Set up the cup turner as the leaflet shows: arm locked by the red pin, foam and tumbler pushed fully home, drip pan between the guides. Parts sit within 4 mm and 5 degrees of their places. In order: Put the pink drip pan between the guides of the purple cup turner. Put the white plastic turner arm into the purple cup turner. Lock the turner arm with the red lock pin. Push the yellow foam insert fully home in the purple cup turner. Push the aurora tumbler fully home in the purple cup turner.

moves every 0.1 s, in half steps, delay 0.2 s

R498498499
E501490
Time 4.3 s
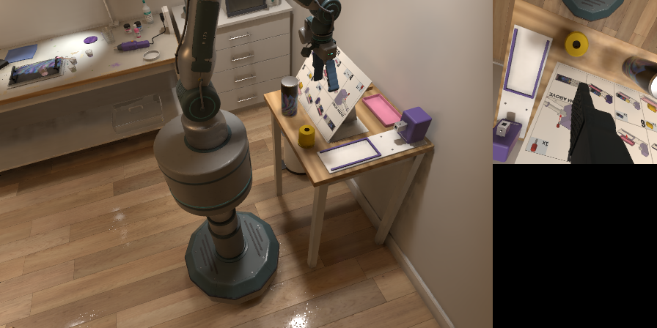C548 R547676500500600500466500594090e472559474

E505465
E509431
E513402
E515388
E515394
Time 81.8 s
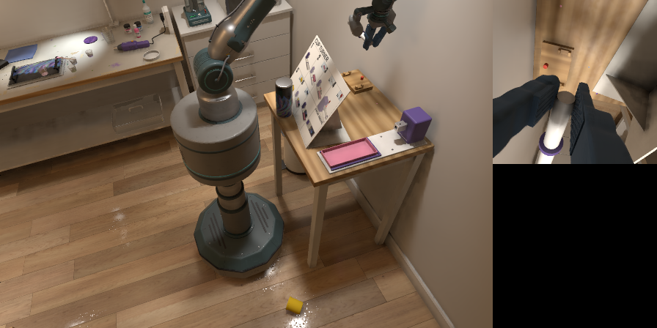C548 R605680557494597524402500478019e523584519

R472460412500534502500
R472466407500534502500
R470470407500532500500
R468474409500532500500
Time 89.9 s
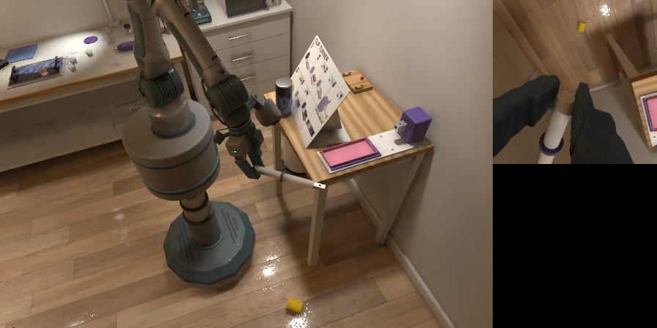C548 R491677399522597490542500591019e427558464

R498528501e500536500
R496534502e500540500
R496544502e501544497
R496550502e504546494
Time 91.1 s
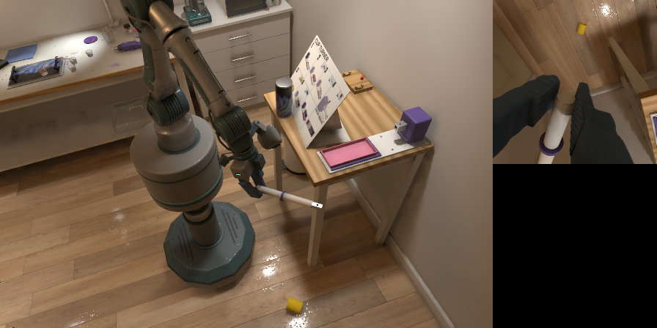C548 R491701399522597490542500591019e428580463

R496540502e500542500
R496538502e500542500
R498540501e502542499
R498540501e502542499
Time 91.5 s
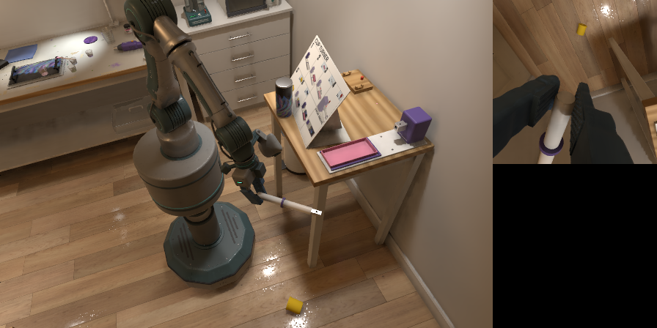C548 R491710399522597490542500591019e428589463

R498538501e500542500
R496538502e500542500
R496538502e500542500
R498540501e502542499
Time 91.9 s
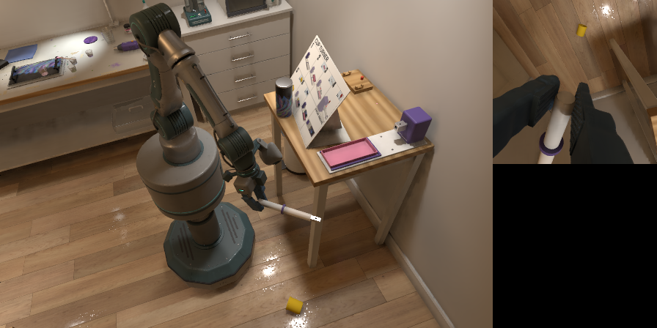C548 R491719399522597490542500591019e428598463

R498538501e502542499
R498536501e500542500
R498538501e500542500
R498538501e500542500
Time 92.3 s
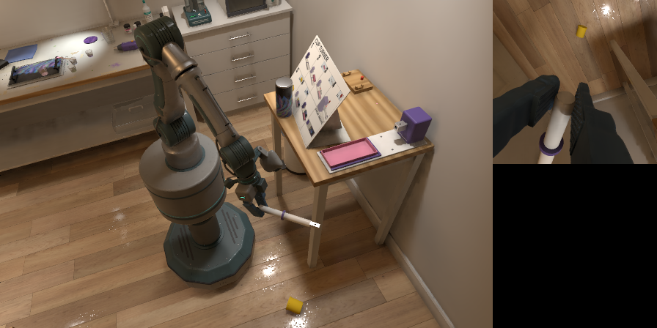C548 R491727399522597490542500591019e428607463

R498540501e502542499
R496538502e500542500
R496538502e500542500
R498538501e500542500
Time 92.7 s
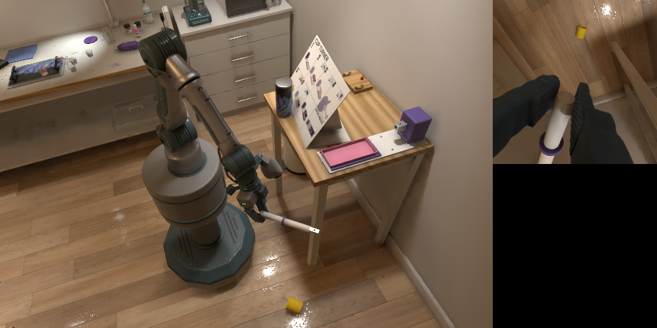C548 R491736399522597490542500591019e428616463

R498534501e498542501
R498528501e495540504
R498516501e495530504
R498508501
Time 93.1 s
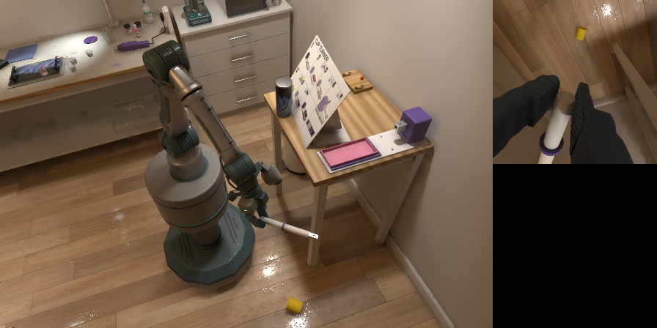C548 R491745399522597490542500591019e428624464

hold
hold
hold
hold
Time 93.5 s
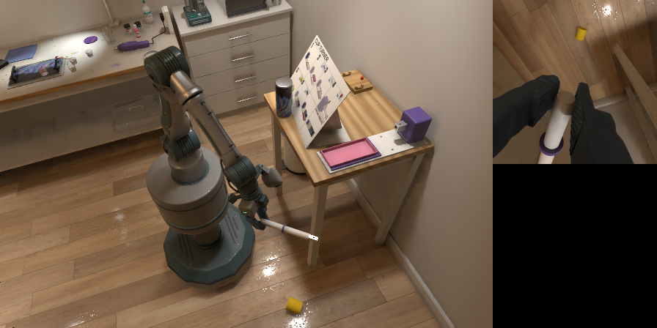C548 R491747399522597490542500591019e427628464

R495518504500500500500
R494542505
R489572505501500502500
R485592505502500504500
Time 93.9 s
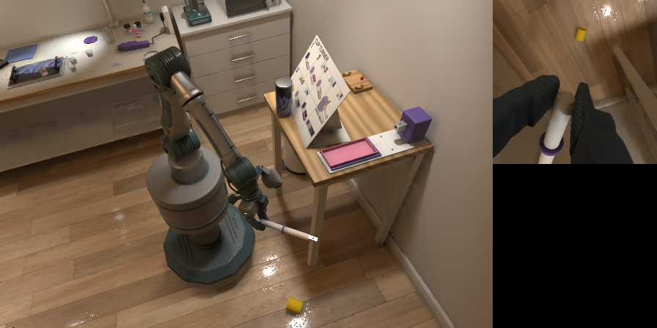C548 R490750400521597490542500591019e428628464

R485602507502500504500
R488600508
R488598508501500502500
R486598509502500504500
